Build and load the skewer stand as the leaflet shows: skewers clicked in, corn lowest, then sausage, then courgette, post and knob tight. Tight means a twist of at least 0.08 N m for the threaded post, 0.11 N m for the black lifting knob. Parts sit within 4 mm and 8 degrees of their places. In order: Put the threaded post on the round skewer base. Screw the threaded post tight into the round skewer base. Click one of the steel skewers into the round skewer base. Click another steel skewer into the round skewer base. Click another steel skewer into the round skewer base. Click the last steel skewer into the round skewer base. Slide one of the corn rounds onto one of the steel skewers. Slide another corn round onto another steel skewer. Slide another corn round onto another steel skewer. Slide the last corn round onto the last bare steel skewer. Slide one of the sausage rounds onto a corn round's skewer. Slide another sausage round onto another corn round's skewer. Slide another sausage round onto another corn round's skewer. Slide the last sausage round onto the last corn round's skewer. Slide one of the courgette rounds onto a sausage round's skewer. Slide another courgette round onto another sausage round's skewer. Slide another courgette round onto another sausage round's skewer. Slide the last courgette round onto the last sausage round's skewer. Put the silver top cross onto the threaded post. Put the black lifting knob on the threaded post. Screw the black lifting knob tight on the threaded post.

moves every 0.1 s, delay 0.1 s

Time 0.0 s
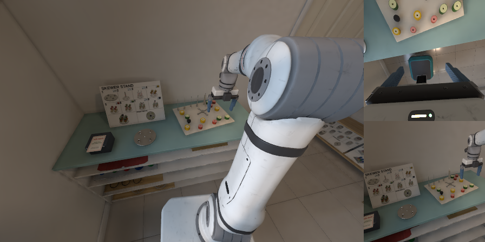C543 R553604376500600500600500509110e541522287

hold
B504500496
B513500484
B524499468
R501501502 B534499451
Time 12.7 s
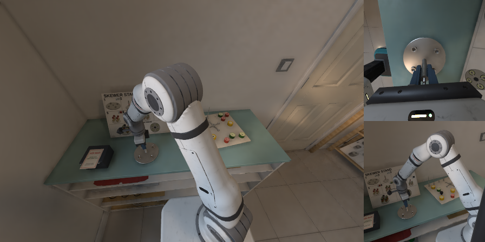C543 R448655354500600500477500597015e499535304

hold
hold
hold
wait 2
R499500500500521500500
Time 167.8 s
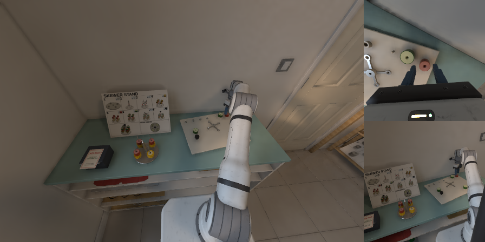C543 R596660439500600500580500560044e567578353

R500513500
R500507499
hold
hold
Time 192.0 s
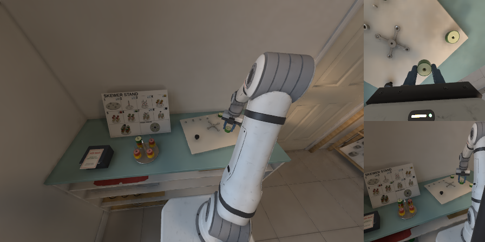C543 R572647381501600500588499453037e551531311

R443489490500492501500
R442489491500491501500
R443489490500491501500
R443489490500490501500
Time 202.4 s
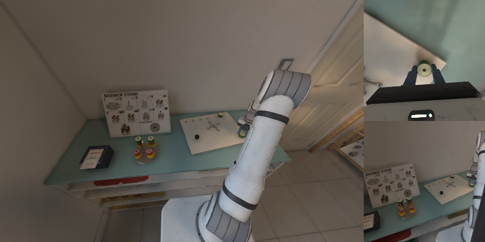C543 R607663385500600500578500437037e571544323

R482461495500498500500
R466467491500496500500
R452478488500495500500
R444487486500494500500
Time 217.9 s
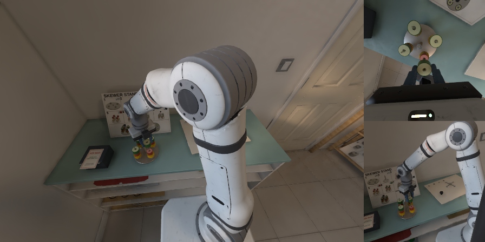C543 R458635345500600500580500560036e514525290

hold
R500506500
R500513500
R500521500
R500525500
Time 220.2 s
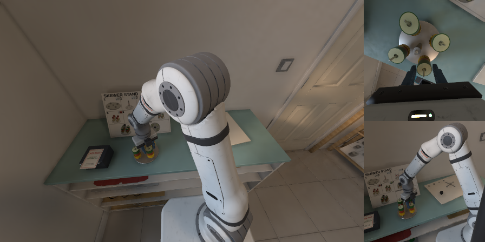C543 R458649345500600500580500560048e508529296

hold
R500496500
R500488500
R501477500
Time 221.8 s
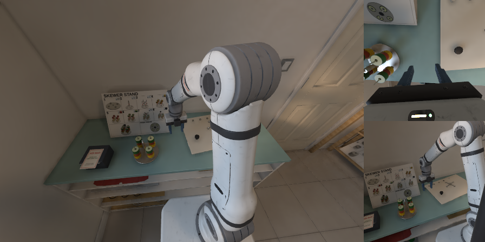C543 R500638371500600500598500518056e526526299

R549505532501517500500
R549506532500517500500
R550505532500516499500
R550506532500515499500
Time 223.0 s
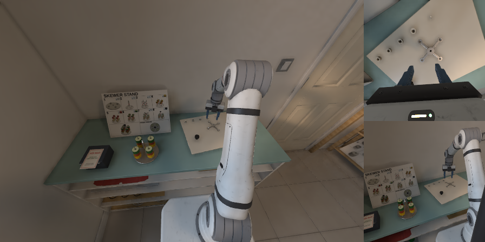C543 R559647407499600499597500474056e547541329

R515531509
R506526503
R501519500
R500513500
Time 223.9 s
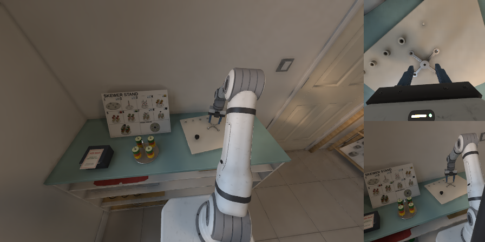C543 R563660410500600500597500474056e550548335

R501519499
R501513500
R500507499
hold
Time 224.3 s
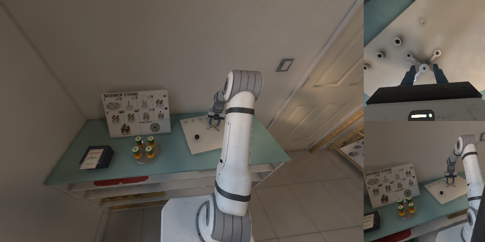C543 R563666410500600500597500474046e551550338

hold
R500499500500500500460
R500500500500500500460
R500500500500500500460
R500500500500500500460
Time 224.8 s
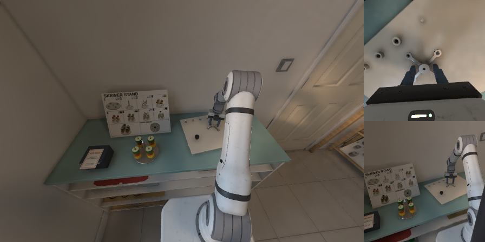C543 R563667409500600500597500474043e551550338

R500499500500500500466
hold
hold
hold
R500489500
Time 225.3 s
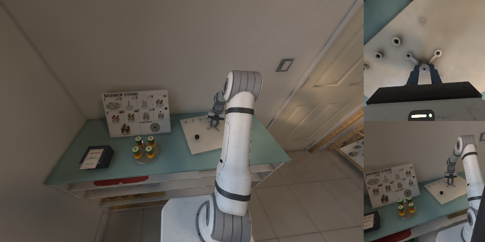C543 R563667409500600500597500474027e550550338

R498478499
R493464496500499500500
R484458492
R471462486500498500500
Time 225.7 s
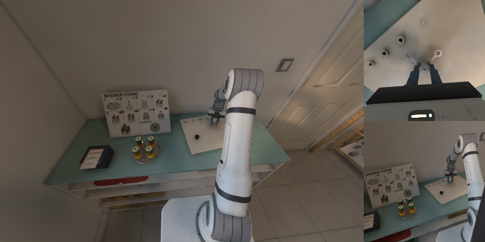C543 R562659409500600500597500475027e549547334

R459471480500497500500
R452479476500496500500
R450482476500495500500
R449483475500495500500
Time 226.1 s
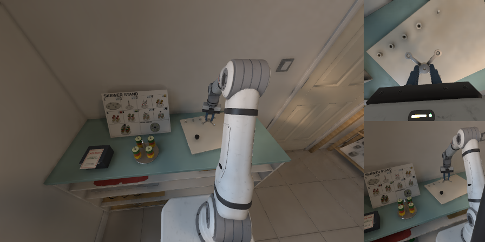C543 R548646402500600500598500478027e542537324

R449484476499495500500
R449484475499495501500
R450484476500495501500
R450483475500495501500
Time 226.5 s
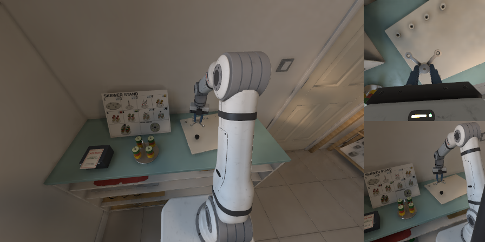C543 R525639391500600500599500486027e532530311

R450483475500495500500
R450484475499495500500
R450484475499495500500
R449484475500495501500
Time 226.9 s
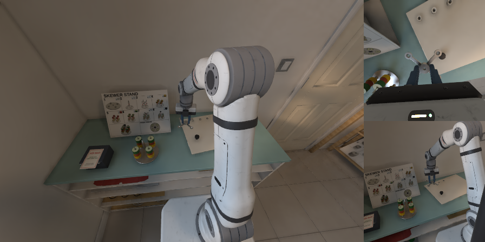C543 R504632381501600500600499493027e526527303

R449485475500495501500
R449485475500495501500
R448486476499496500500
R449487476499496500500
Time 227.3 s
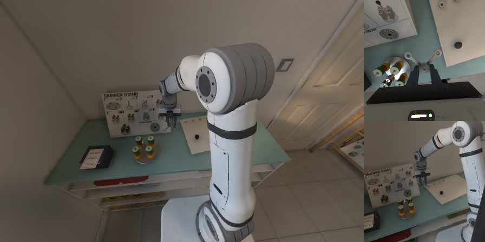C543 R484626370500600501600500500027e521525296

R449489476500496501500
R450492476
R450498476500499501500
R454509478
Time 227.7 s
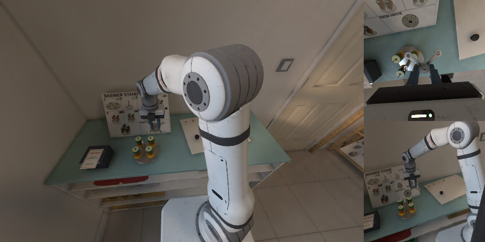C543 R463622361500600501600500504027e515526294

R460520482
R473525488
R486525493
R495520497
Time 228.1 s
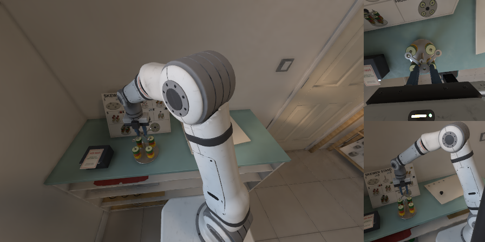C543 R449630354500600500600500504027e507529296

R499514499
hold
R501503500
hold
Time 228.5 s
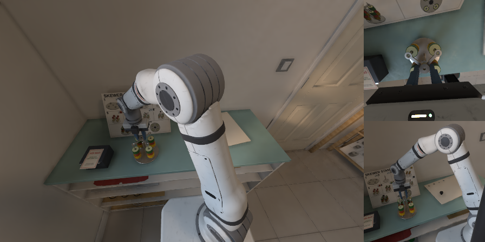C543 R449635354500600500600500504027e506530297

hold
R500499500
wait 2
R500501500
R500503500
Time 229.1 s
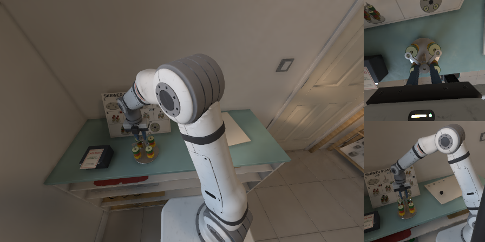C543 R449635354500600500600500504027e506530297

R500505499
R500506499
R499506499
R499506500
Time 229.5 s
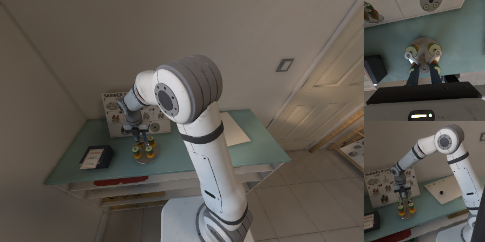C543 R448638353500600500600500504027e505530298

R500505500
R501505499
R500505499
R500506500
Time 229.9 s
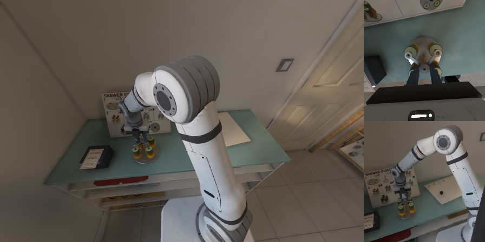C543 R448640353500600500600500504027e504531299

R500506500
R500506500
R500506499
R500506500
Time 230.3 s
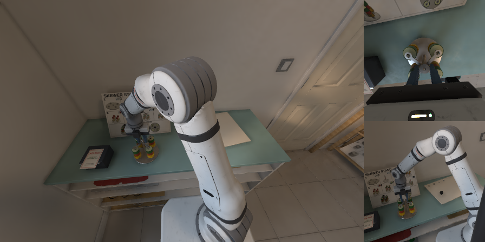C543 R448642353500600500600500504027e504531300

R500505500
R500500500
hold
hold
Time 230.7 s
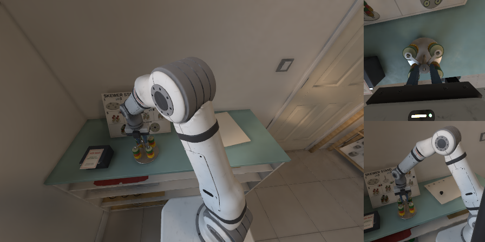C543 R448643353500600500600500504027e504531300

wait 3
R500500500500500500514
R500500500500500500513
hold
hold
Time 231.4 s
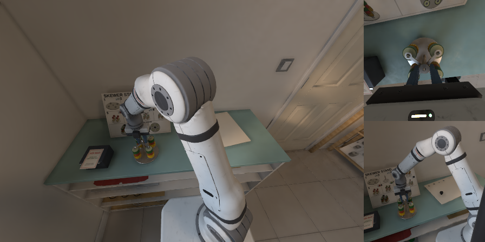C543 R448643353500600500600500504036e503531300

R500499500
R501491500
R502481501500500500516
R512478504500496500500
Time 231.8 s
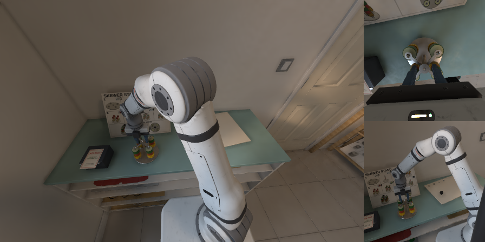C543 R449642353500600500600500504040e504531299

R523482508500492500500
R536491512500487500500
R543499515500483500500
R545505515500480499500
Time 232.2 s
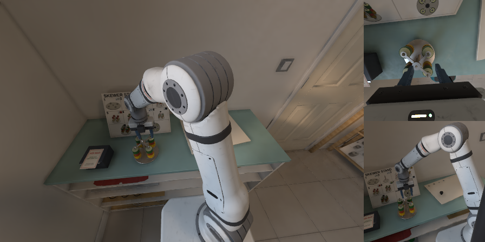C543 R459635357499600500598501517056e512528297

R543506514500480499500
R541506513500480499500
R540505513500480500500
R540505513500480500500
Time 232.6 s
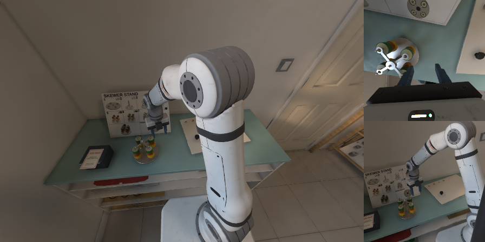C543 R476637363500600500590500544056e518526298

R541505512500480499500
R542505514500480499500
R544505515500480500500
R549506517500481500500
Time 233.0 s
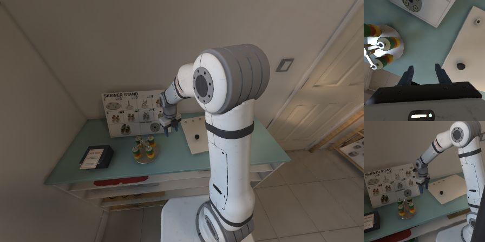C543 R491639367500600500576500565056e523526299

R553507518501483499500
R555508519501489499500
R555510518
R549518516
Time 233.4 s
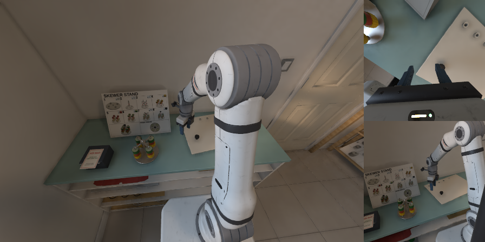C543 R512642374500600500559500580056e529527303

R540528513
R525532509
R513531504
R504524501
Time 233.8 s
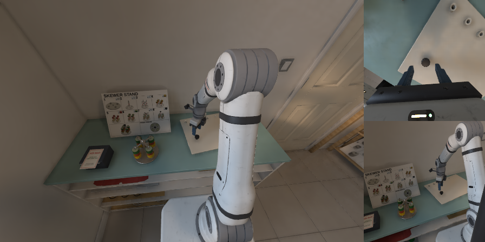C543 R528653380500600500559500581056e534531313

R500517500
R500509500
R500503500500500500500
R500500500
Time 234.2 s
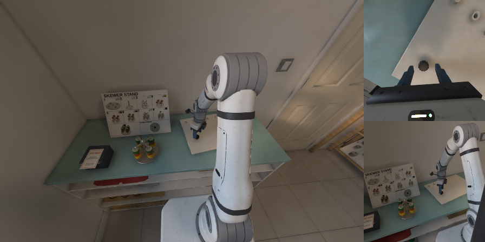C543 R529659380500600500559500581056e534533316

hold
hold
R500506499500500500490
R500512498
R500513498
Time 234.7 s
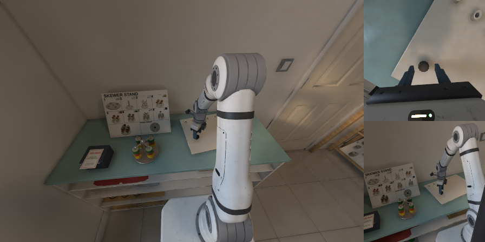C543 R529662380500600500559500581046e534534318

R499510498
hold
hold
hold
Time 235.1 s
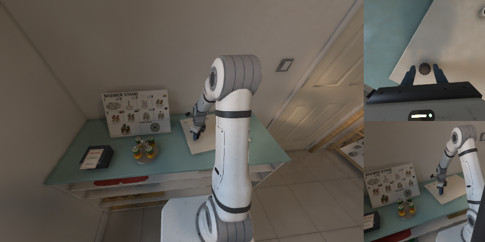C543 R529664379500600500559500581046e533535319

R501500500500500500460
R500500500500500500460
R500500500500500500460
R500500500500500500463
hold
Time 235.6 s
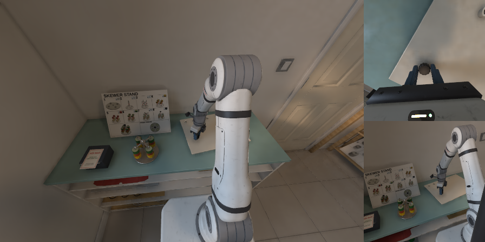C543 R529664379500600500559500581031e533535319

hold
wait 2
R500489500
R499477500500499500500
R492464497500496500500
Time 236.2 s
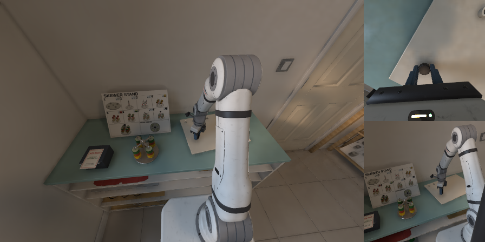C543 R529662379500600500559500581030e534533316

R483459494500492500500
R470463490500486500500
R460473487500482500500
R456482486500480500500
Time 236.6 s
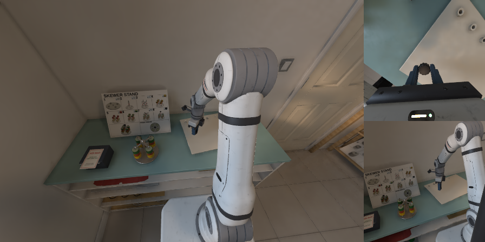C543 R523648377500600500550500587030e532528308

R457486486500480500500
R460487486499480501500
R461487487499480501500
R461487488500481501500
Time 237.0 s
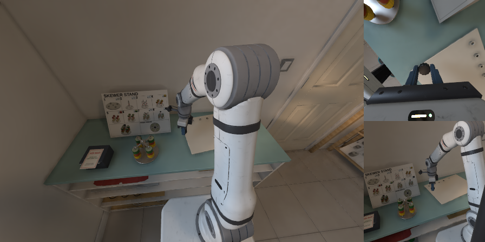C543 R503641371500600500521500598030e526526300

R460488487500481500500
R459488487500480500500
R457487487500480500500
R453485485500480501500
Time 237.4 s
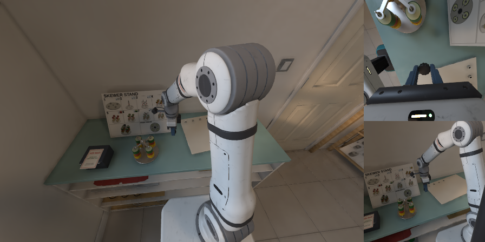C543 R489637366501600500496500600030e522526297

R450484484499482501500
R447484483499487500500
R447485484500492500500
R449489483
